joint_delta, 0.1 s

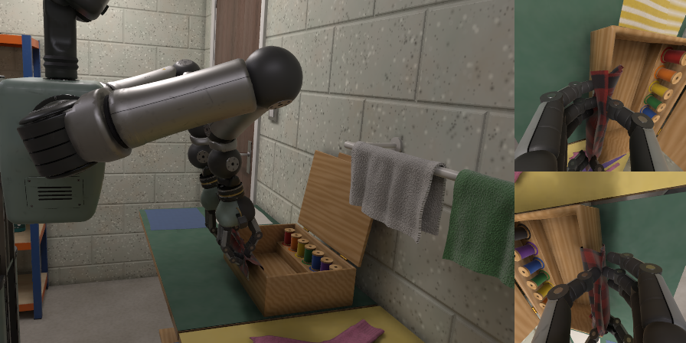R joints 112 19 -113 125 -67 -6 14, 451 -51 121, 26 3 -97, -97 1 -26, 0, tips 0 -8 143, 23 18 146, 0 9 145, -23 18 147. L joints 113 28 -118 131 -66 -16 11, 462 107 115, 35 -4 -93, 94 2 35, 0, tips 0 9 144, 23 -16 146, 0 -9 141, -23 -17 146. Torso joints 723. Base. Camera 131 -1006 527, 33 92 -20, 94 -33 6

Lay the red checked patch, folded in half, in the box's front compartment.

R500500500500500501499500t500504498i500498500m500494497r500498500 L500500500499500501500500t500498499i500500500m500506498r500500500 B500500500
